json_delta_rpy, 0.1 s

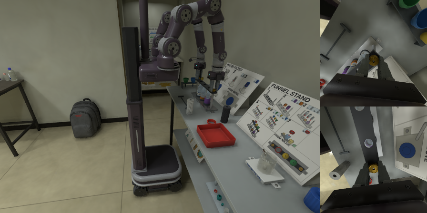R 386 -136 155, 0 0 -100, 100 -1 0, 27. L 384 141 156, 0 0 -100, 82 58 0, 27. Base. Camera -114 -1056 533, 13 88 -46, 99 -14 0

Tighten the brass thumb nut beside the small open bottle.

{"right": {"position": {"x": 0.1, "y": -0.3, "z": 0.0}, "grip": 0.45}, "left": {"grip": 0.45}}
